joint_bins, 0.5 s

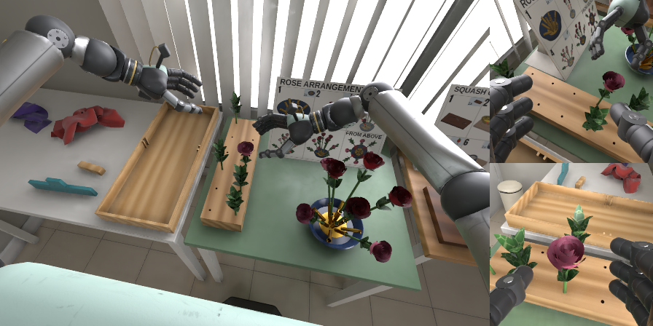R joints 62 21 -58 63 -70 26 104, 592 49 229, -16 88 -46, 96 25 15, 74, tips 0 -47 145, 23 45 146, 0 45 146, -23 45 146. L joints 59 62 -45 92 -66 21 143, 619 249 333, 32 -74 -59, -92 -40 1, 74, tips 0 47 145, 23 -45 147, 0 -45 147, -23 -45 146. Torso joints 780. Base. Camera 129 15 738, 59 11 -80, 18 -98 0

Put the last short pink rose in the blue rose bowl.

119 121 127 131 137 119 129 123 128 133 128 128 122 128 128 122 128 128 122 128 128 128 128 128 128 128 128 149 128 128 128 128 128 128 128 128 128 128 128 128 128 128 128 128
